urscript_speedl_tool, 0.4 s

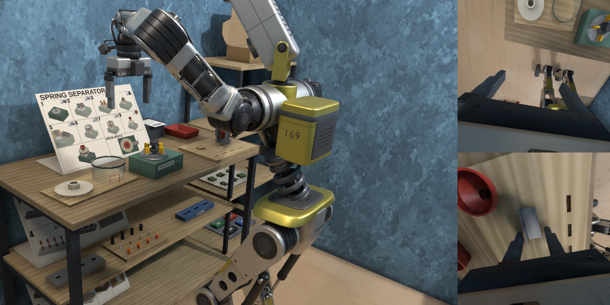R 11 537 1702, 0 100 0, 79 0 -61, 43. L -257 241 1062, 0 100 0, 62 0 79, 110. Base. Camera 573, 3 33 94, 100 -8 0

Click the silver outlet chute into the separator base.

speedl(in_tool([0.001, -0.001, 0.003, 0.00, 0.00, 0.00]), a=5) # right
rq_move(249) # right
speedl(in_tool([0.000, 0.000, 0.000, 0.00, 0.00, 0.00]), a=5) # left
rq_move(0) # left
set_base([0.000, 0.000, 0.000])
